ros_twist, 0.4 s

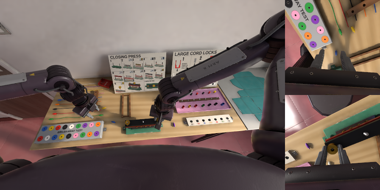R 326 -102 128, 0 0 -100, 28 96 0, 28. L 366 274 157, 0 0 -100, 90 -43 0, 42. Base. Head -2 56. Camera 126 0 692, 55 -2 -83, -3 -100 0

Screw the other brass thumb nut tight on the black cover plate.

right_twist: {linear: {x: 0.000, y: 0.000, z: 0.000}, angular: {x: 0.00, y: 0.00, z: -2.10}}
right_gripper: {position: 0.000}
left_twist: {linear: {x: 0.000, y: 0.000, z: 0.000}, angular: {x: 0.00, y: 0.00, z: 0.00}}
left_gripper: {position: 0.042}
cmd_vel: {linear: {x: 0.000, y: 0.000}, angular: {z: 0.000}}
head: {pan: 0.00, tilt: 0.00}
